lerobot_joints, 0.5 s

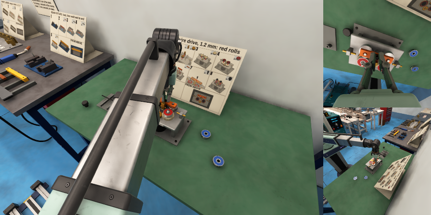R joints -18 97 130 130 0 -97 -3, 730 222 135, 0 0 -100, 36 -93 0, 8. Torso joints 650. Base. Camera 343 -3 546, 58 37 -72, 52 -85 -2
{"j1.pos": -18.1, "j2.pos": 96.6, "j3.pos": 130.5, "j4.pos": 130.5, "j5.pos": -0.1, "j6.pos": -96.6, "j7.pos": -2.8, "grip.pos": 8, "t1.pos": 649.9, "forward.pos": 0.0, "left.pos": 0.0, "turn_left.pos": 0.0}

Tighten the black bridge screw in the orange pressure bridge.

{"j1.pos": -18.0, "j2.pos": 96.5, "j3.pos": 130.5, "j4.pos": 130.5, "j5.pos": -0.1, "j6.pos": -96.5, "j7.pos": 18.5, "grip.pos": 6, "t1.pos": 649.7, "forward.pos": 0.0, "left.pos": 0.0, "turn_left.pos": 0.0}
